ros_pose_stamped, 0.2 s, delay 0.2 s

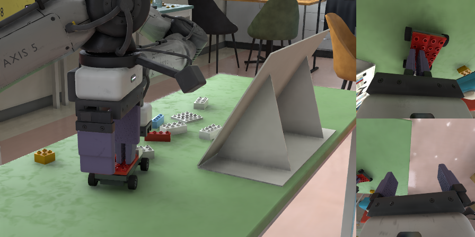R 402 -382 921, 0 0 -100, 0 -100 0, 94. L 299 12 757, 0 -1 -100, -100 -2 0, 7. Base. Camera 602 -986 1151, -19 94 -29, 98 20 2
right_pose: {position: {x: 0.4017, y: -0.3817, z: 0.9212}, orientation: {x: 1.000, y: 0.000, z: 0.000, w: 0.000}}
right_gripper: {position: 0.0940}
left_pose: {position: {x: 0.2995, y: 0.0124, z: 0.7566}, orientation: {x: 0.713, y: -0.702, z: 0.002, w: 0.003}}
left_gripper: {position: 0.0072}
base: {forward: 0.0000, left: 0.0000, turn_left: 0.000}

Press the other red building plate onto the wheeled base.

right_pose: {position: {x: 0.4012, y: -0.3818, z: 0.9210}, orientation: {x: 1.000, y: 0.000, z: 0.000, w: 0.001}}
left_pose: {position: {x: 0.2985, y: 0.0137, z: 0.7345}, orientation: {x: 0.712, y: -0.702, z: 0.011, w: 0.012}}
left_gripper: {position: 0.0086}
base: {forward: 0.0000, left: -0.0002, turn_left: 0.000}
